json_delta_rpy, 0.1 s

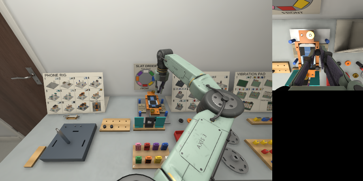R 797 -162 158, 0 0 -100, -1 -100 0, 16. Base. Head 0 36. Camera 244 0 557, 81 0 -59, 0 -100 0

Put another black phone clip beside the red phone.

{"arm": {"position": {"x": 0.3, "y": -0.3, "z": -2.0}, "grip": 0.08}}
